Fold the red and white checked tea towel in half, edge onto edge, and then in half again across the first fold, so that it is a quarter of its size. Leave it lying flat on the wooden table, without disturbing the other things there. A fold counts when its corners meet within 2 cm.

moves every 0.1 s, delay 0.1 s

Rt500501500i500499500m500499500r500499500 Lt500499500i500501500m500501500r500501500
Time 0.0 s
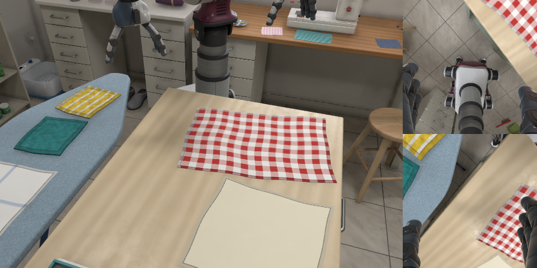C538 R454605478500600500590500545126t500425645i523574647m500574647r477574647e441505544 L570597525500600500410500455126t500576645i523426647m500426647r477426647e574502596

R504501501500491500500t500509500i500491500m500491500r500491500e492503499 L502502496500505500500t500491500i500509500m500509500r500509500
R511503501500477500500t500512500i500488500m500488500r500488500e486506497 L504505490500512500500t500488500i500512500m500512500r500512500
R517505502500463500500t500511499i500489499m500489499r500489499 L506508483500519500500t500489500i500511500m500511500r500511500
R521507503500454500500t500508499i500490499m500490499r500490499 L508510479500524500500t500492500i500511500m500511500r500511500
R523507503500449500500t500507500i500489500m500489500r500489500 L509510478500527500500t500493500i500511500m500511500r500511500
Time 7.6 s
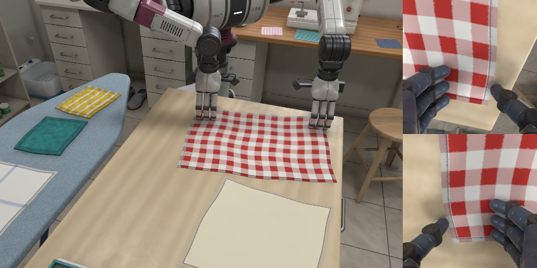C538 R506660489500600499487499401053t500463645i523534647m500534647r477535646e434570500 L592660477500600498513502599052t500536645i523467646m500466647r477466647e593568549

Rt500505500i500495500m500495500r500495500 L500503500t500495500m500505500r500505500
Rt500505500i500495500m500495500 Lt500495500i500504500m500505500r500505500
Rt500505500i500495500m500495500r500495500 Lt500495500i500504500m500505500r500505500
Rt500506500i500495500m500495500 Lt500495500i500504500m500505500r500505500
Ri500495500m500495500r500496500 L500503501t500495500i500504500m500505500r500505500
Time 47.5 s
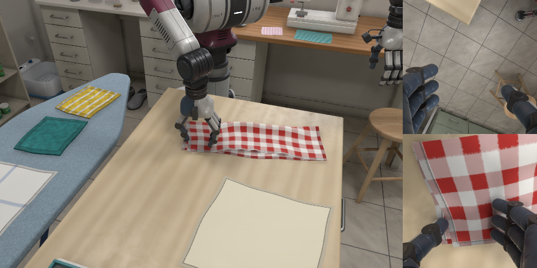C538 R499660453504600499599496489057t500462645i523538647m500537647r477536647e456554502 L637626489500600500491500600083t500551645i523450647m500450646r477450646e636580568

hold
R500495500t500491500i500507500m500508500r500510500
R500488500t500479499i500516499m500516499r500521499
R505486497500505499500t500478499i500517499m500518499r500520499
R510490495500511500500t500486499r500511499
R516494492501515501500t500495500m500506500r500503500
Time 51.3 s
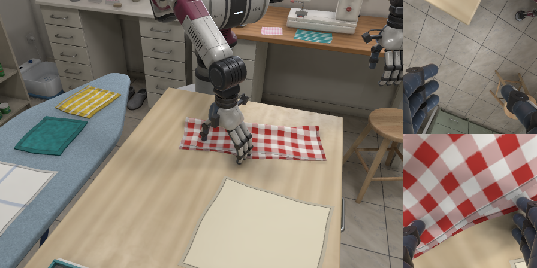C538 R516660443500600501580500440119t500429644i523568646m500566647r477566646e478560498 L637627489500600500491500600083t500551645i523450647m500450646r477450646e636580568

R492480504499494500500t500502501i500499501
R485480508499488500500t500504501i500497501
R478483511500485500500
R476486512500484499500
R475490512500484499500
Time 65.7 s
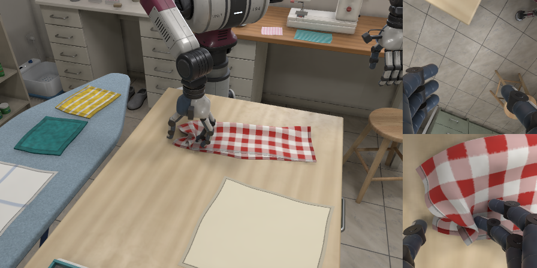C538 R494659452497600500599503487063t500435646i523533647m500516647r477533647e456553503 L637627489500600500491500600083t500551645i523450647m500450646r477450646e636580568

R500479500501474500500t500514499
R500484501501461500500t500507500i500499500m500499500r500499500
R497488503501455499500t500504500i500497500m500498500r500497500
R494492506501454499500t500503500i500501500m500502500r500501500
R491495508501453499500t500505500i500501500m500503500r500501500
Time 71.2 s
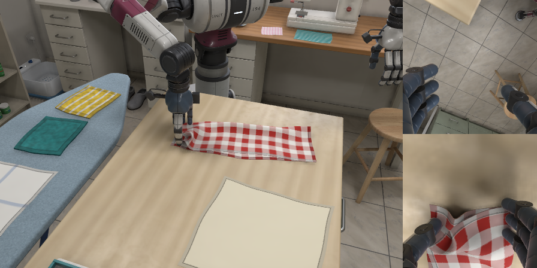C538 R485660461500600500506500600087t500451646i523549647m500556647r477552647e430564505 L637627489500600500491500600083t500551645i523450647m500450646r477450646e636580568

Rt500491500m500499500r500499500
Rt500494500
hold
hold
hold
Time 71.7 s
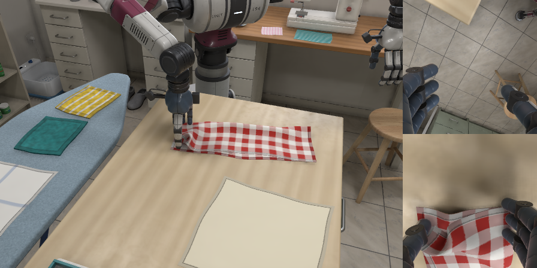C538 R485660461500600501506499600100t500438645i523549647m500556647r477552647e430565505 L637626489500600500491500600083t500551645i523450647m500450646r477450646e636580568

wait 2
R498493500502499500500
R498485500504499500500
R501480502506499500500
R505483506507500500500
R500505499498500500500
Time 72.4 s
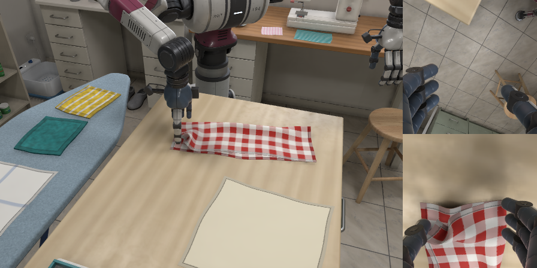C538 R485653463501600508505492600100t500437645i523549647m500555647r477551647e430563506 L637626489500600500491500600083t500551645i523450647m500450646r477450646e636580568

hold
hold
R500499500
hold
R500498501501500500500
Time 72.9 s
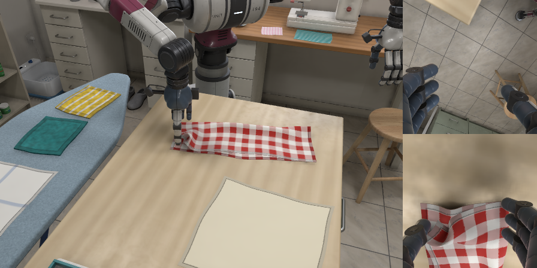C538 R484656461500600504505496600100t500437645i523549647m500555647r477551647e429564506 L637626489500600500491500600083t500551645i523450647m500450646r477450646e636580568

R502492503504500500500
R506487506507501500500
R510493507507501500500
R511503506505500500500
R508511504
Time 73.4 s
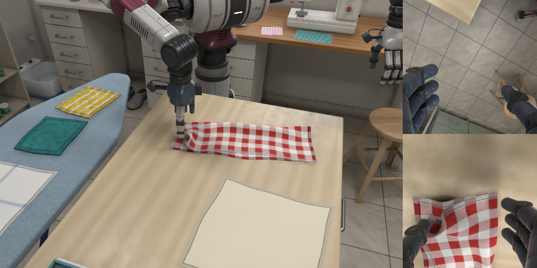C538 R487653464501599513506487599100t500437645i523549647m500555647r477551647e431563505 L637626489500600500491500600083t500551645i523450647m500450646r477450646e636580568

R503512502
R498510500
R495506498
R492503497
R489501495
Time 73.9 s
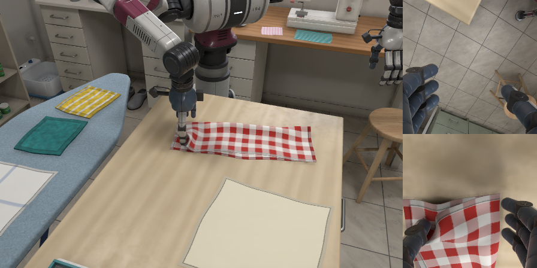C538 R487658464501599514505486599100t500437645i523549647m500555647r477551647e433565503 L637626489500600500491500600083t500551645i523450647m500450646r477450646e636580568

R487500494
R488500494
R490500496
R493498497
R497492498
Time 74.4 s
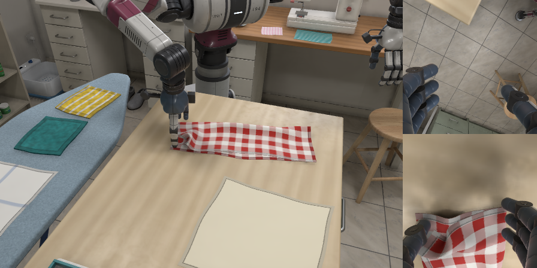C538 R481657462501599514505486599100t500437645i523549647m500555647r477551647e429567505 L637627489500600500491500600083t500551645i523450647m500450646r477450646e636580568

R499488499
R500491500
hold
hold
R500496500500509500500t500504499i500500499m500500499
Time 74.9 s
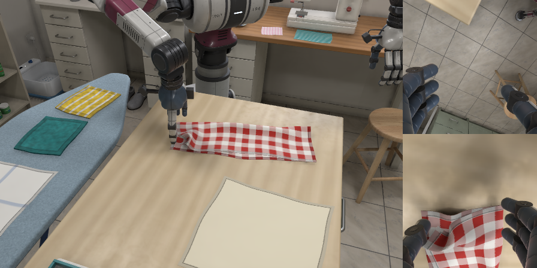C538 R481654461501599514505486599100t500437645i523549647m500555647r477551647e429566505 L637627489500600500491500600083t500551645i523450647m500450646r477450646e636580568

R501491500499519501500t500515499i500491499m500492499r500491499
R504489499497527502500t500516500i500491500m500490500r500490500
R509490497497531502500t500513500i500495500m500488500r500490500
R514493494497533502500t500509500i500497500m500495500r500495500
R519496491497533503500t500507500i500498500m500495500
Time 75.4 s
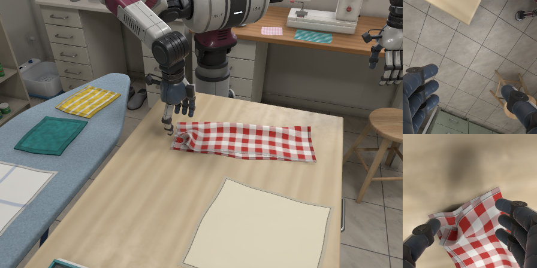C538 R484649460503600508551491586072t500453645i523541647m500543647r477540647e431560507 L637626489500600500491500600083t500551645i523450647m500450646r477450646e636580568

R524499489497533503500t500497500m500499500
R526501488497532502500t500505500i500494500m500493500r500494500
R522507490497527501500t500501500i500499500m500499500r500499500
R517513492497521501500t500512499i500495500m500495500r500495500
R510517495498512501500t500502500i500502500m500500499r500502500
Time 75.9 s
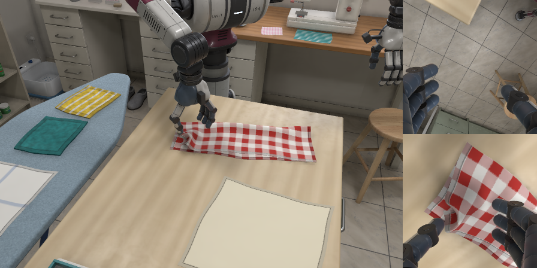C538 R495651455502600502585497552065t500457645i523537647m500539647r477537647e444556504 L637627489500600500491500600083t500551645i523450647m500450646r477450646e636580568

R504518498499505500500t500501500m500500499
R500516500m500501500
R499513501
R500510500
R500508500
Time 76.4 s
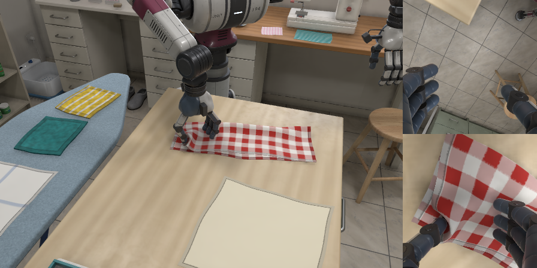C538 R497660454502600501589498546062t500460645i523539647m500539646r477539647e449558501 L637626489500600500491500600083t500551645i523450647m500450646r477450646e636580568

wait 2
Rt500499500
Rr500501500
hold
Rt500485500
Rt500494502
Rt500495502
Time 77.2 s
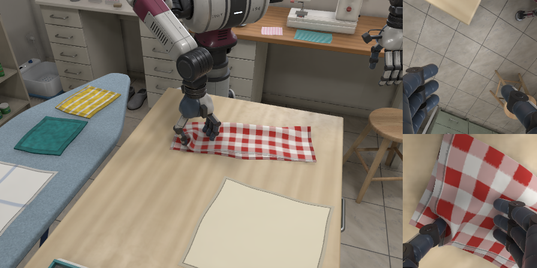C538 R497660454501600501589498546066t500455645i523539647m500539646r477539647e449558501 L637627489500600500491500600083t500551645i523450647m500450646r477450646e636580568

Rt500496502
Rt500494501
Rt500493501
Rt500493501
Rt500493501
Rt500493500
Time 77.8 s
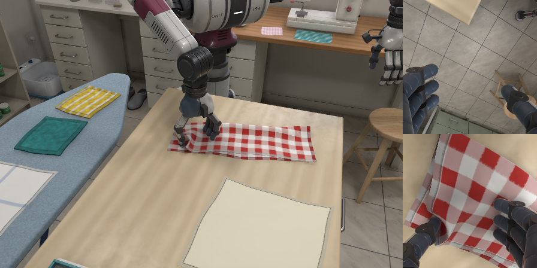C538 R497660454501600500589499546072t500450648i523539647m500539646r477539647e449558501 L637627489500600500491500600083t500551645i523450647m500450646r477450646e636580568

Rt500492500
Rt500492500
Rt500492500
Rt500492500
Rt500492499
Rt500492499
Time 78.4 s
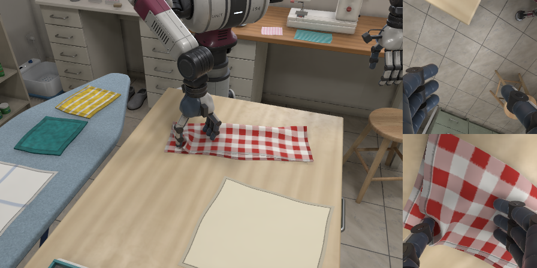C538 R497660454501600500589499546081t500441648i523539647m500539646r477539647e450558501 L637627489500600500491500600083t500551645i523450647m500450646r477450646e636580568

Rt500492499
Rt500493499
R499498500t500493498
R499492500t500493498
R495490497t500493498
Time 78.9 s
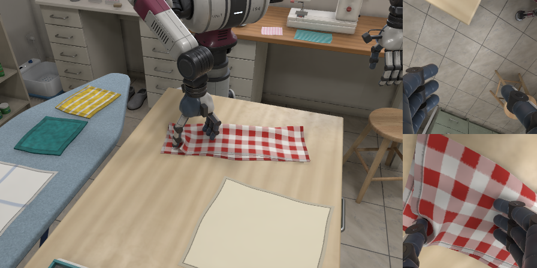C538 R497658454501600501589499546091t500430646i523539647m500539646r477539647e449558502 L637627489500600500491500600083t500551645i523450647m500450646r477450646e636580568

R489492495500500501500t500494498
R489497495t500494498
R494499497t500496499
hold
hold
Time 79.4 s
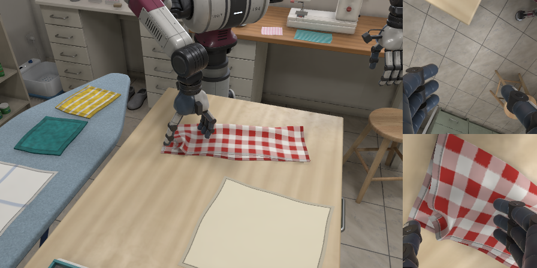C538 R493656452500600501589499546099t500422644i523539647m500539646r477539647e447557502 L637626489500600500491500600083t500551645i523450647m500450646r477450646e636580568

Rt500501500
Rt500508501
R501500500t500514501
R502500500
R502501500499499501500t500515499
R501503500t500519499
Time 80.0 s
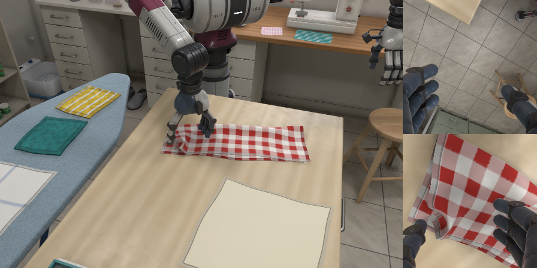C538 R493656452500600501589500546088t500434646i523539647m500539646r477539647e447557502 L637626489500600500491500600083t500551645i523450647m500450646r477450646e636580568

R500505500500500500500t500520499
R499506500t500509500r500499500
R500507500t500508500i500496500m500496500r500496500
R500507500t500504500i500501500m500500501r500500499
R500506500t500505500i500501500m500501500r500501500
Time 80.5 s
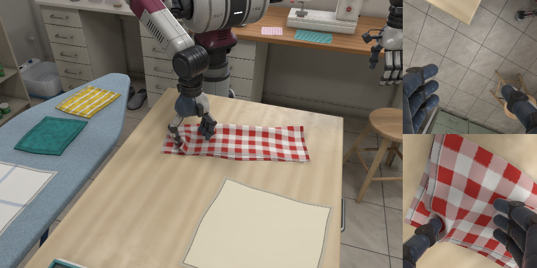C538 R493659452500600500589500546068t500453645i523538647m500539646r477538647e448558502 L637626489500600500491500600083t500551645i523450647m500450646r477450646e636580568

R500505500t500502500i500498500m500498500r500498500
Rt500509499i500493499m500493499r500493500
hold
hold
R499502500i500496500m500496500r500495500
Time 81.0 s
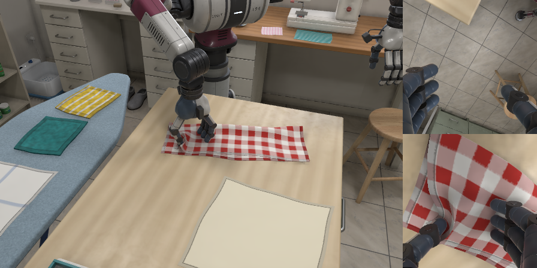C538 R494660452500600500589500546055t500461644i523534646m500534646r477534646e448559501 L637626489500600500491500600083t500551645i523450647m500450646r477450646e636580568

Rt500501500
Rm500497500
Ri500498500
R497502499t500498501i500500501m500500501r500500501
R494502497t500491501i500510501m500510501r500509501
R491502496t500483501i500520501m500520501r500519501
R490503495t500482500i500522500m500521500r500521500
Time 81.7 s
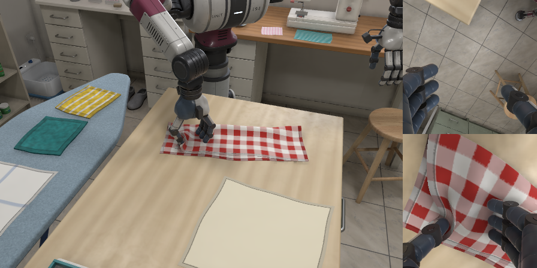C538 R493660452500600500589500546054t500462645i523533647m500533647r477534647e447559501 L637626489500600500491500600083t500551645i523450647m500450646r477450646e636580568

R492503496t500486500i500519499m500519499r500519499
R494503497t500489499i500514498m500514498r500515498
R496502498t500492499i500510498m500510498r500511498
R497502499t500493499i500505500
R498498500t500494499i500498501m500500501r500501500
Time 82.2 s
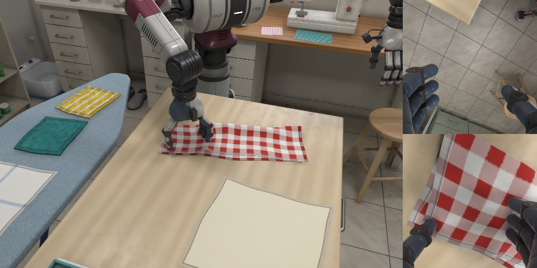C538 R489660450500600500589500546098t500444645i523559646m500559646r477559646e445560501 L637627489500600500491500600083t500551645i523450647m500450646r477450646e636580568

R499492500i500495501m500496501r500496501
R500487500t500501500i500498501m500497501r500497501
R500485500t500510501i500497501m500495501r500495501
R500487500t500503501i500498500m500497500
Rt500506501i500496500m500496500r500496500
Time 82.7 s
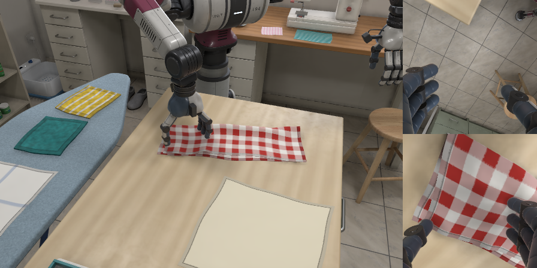C538 R489655450500600500589500546093t500445645i523556647m500556647r477556647e444558503 L637626489500600500491500600083t500551645i523450647m500450646r477450646e636580568

Rt500513501i500492501m500492501r500492501
Rt500501500i500499500m500498500r500498500
Rt500495500i500502500m500502500r500502500
R501500500500501500500t500489499i500507499m500507499r500507499
R502500497500507500500t500489499i500509499m500510499r500509499
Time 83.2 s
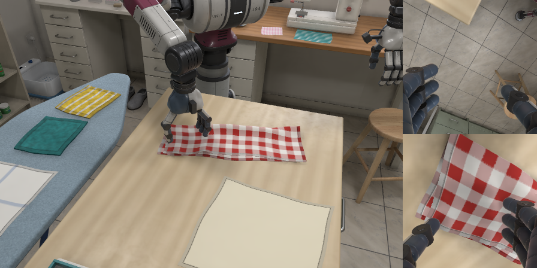C538 R489654450500600500589500546085t500448646i523552647m500552647r477552647e444557503 L637626489500600500491500600083t500551645i523450647m500450646r477450646e636580568

R504500494500513500500m500507500r500507500
R505500493500517500500
R506500493500518500500
R506499492500519500500
R505500493500519500500
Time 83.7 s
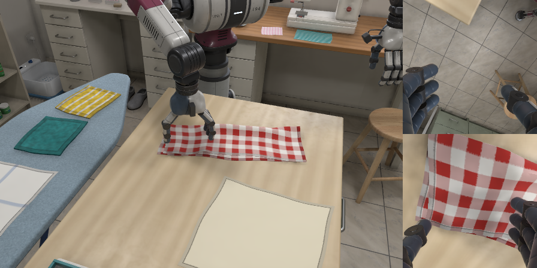C538 R491654447500600500598500522105t500438645i523561646m500561647r477561647e450557502 L637626489500600500491500600083t500551645i523450647m500450646r477450646e636580568

R505503493500519500500
R505507493500517500500
R504511494499512500500
R502513497499506500500
R500512499
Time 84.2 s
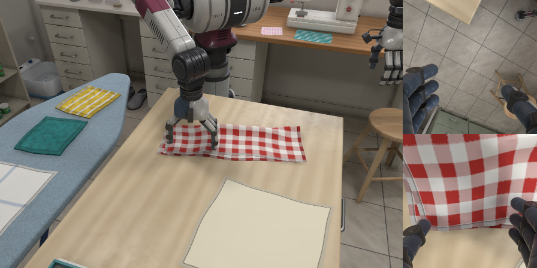C538 R494657444500600500600500493105t500438645i523561646m500561647r477561647e455559500 L637627489500600500491500600083t500551645i523450647m500450646r477450646e636580568

R500509500
R500506500
hold
hold
hold
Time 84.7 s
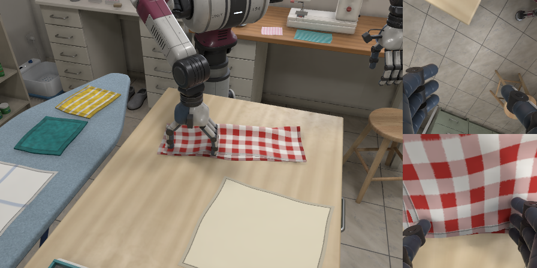C538 R494660444500600500600500493106t500437645i523561646m500561647r477561647e455560499 L637626489500600500491500600083t500551645i523450647m500450646r477450646e636580568

R497501500t500492500i500508500m500509500r500507500
R495502501t500490500m500510500
R495502501t500490499m500510499
R496502501t500493499m500507499r500502500
R498501500501500500500
R499500500
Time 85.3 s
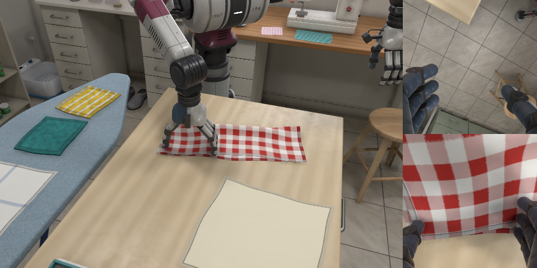C538 R492660444500600499600500493125t500428644i523569646m500570647r477568647e454560499 L637627489500600500491500600083t500551645i523450647m500450646r477450646e636580568

R500495500t500500499m500501499
R500489500t500501500m500499500
R500485500t500502501m500497500
R500485500t500503501m500497500
R500490500m500497500
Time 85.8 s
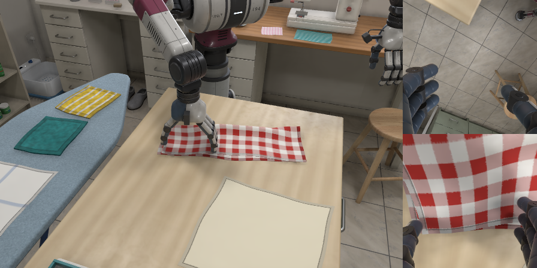C538 R492656444500600500600500493126t500427644i523569646m500571646r477569647e453557501 L637626489500600500491500600083t500551645i523450647m500450646r477450646e636580568

hold
hold
hold
R492498503500502501500t500508500i500491500m500491500r500492500
R484495506500503502500t500512500i500487500m500487500r500488500e497490507
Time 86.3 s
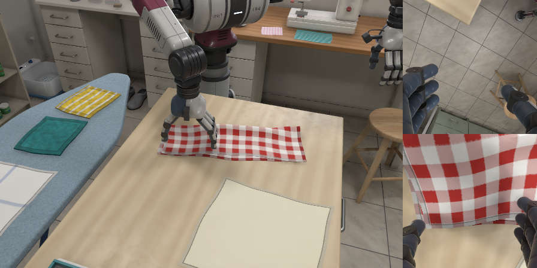C538 R491654444500600500600501492117t500431645i523566646m500566646r477567647e452557501 L637627489500600500491500600083t500551645i523450647m500450646r477450646e636580568

R478494508500504503500i500488500m500487500r500489500e493488510
R475495509500504504500t500508500i500488500m500487500r500489500e492490509
R473500508501503505500t500505500i500487500m500487500r500488500e491495506
R474505506501502506500t500505500i500487500m500487500r500489500
R481511503501501505500t500507499i500488500m500487500r500489499
